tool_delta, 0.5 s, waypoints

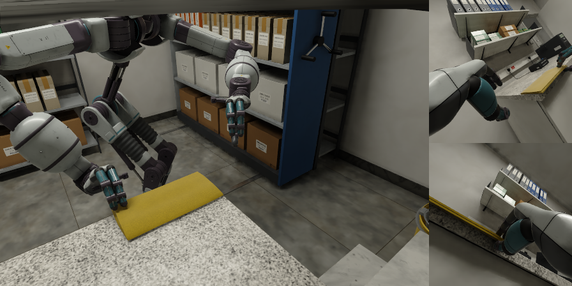R -257 470 538, 55 27 -79, 15 -96 -22, 13, tips 22 40 154, 30 72 155, 6 75 155. L 51 393 754, -4 67 -74, 3 74 67, 67, tips 21 -14 153, 30 -102 155, 6 -102 154. Camera 1339, -2 48 87, 100 3 0

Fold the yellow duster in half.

R499500500500500500487t500506500i500493500m500490500 L500500500500500500499t500500500i500500499m500500500
